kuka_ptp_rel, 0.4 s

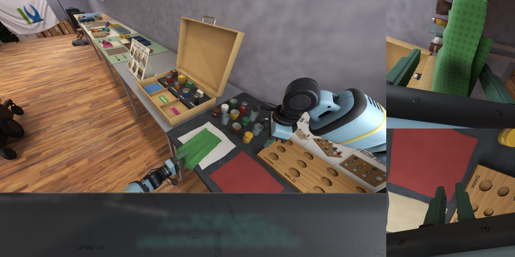R joints 70 56 -58 120 80 -104 -12, 381 -279 1034, 0 -1 -100, 94 -35 1, 16. L joints 18 17 -41 68 -21 30 -52, 450 35 790, 63 -78 0, -1 0 -100, 88. Torso joints 515. Base. Head 0 49. Camera 94 0 1437, 66 0 -75, 0 -100 0

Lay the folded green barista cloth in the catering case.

L: PTP_REL {A1 -0.68, A2 1.00, A3 0.00, A4 2.70, A5 -0.11, A6 -1.27, A7 0.34}
